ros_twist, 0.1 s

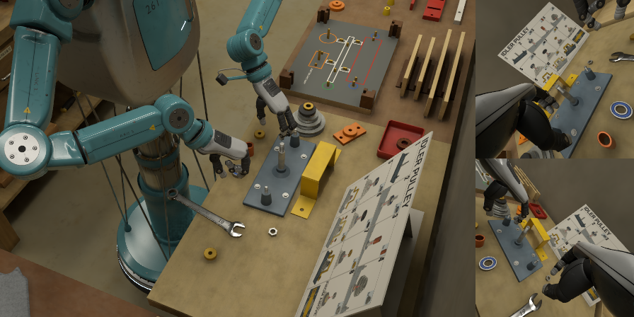R 383 -232 1015, 0 0 -100, 94 34 0, 11, tips 15 28 124, 15 65 125, 6 43 74. L 398 -12 963, 0 0 -100, -94 34 0, 54, tips 15 -12 124, 24 -82 126, 6 -81 125. Base. Camera 730 -896 1899, -30 60 -74, 91 40 -4

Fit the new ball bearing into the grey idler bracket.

right_twist: {linear: {x: 0.000, y: 0.000, z: 0.000}, angular: {x: 0.00, y: 0.00, z: 0.00}}
right_gripper: {position: 0.012}
right_thumb: {thumb_x: 0.000, thumb_y: 0.000, thumb_z: 0.000}
right_index: {index_x: 0.000, index_y: 0.000, index_z: 0.000}
right_middle: {middle_x: 0.000, middle_y: 0.000, middle_z: 0.000}
left_twist: {linear: {x: -0.114, y: -0.181, z: -0.042}, angular: {x: 0.00, y: 0.00, z: 0.00}}
left_gripper: {position: 0.054}
left_thumb: {thumb_x: 0.000, thumb_y: 0.000, thumb_z: 0.000}
left_index: {index_x: 0.000, index_y: 0.000, index_z: 0.000}
left_middle: {middle_x: 0.000, middle_y: 0.000, middle_z: 0.000}
cmd_vel: {linear: {x: 0.000, y: 0.000}, angular: {z: 0.00}}
